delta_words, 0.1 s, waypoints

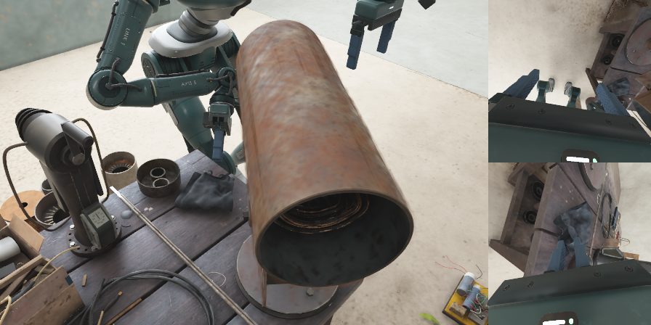R -58 611 727, -7 59 -81, -5 -81 -59, 18. L 277 354 775, 0 100 0, -73 0 -69, 110. Camera 668, 1 66 76, 100 -2 0

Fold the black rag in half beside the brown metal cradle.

R left 4 down 1 near 21 tipaway 0 open 9 L right 0
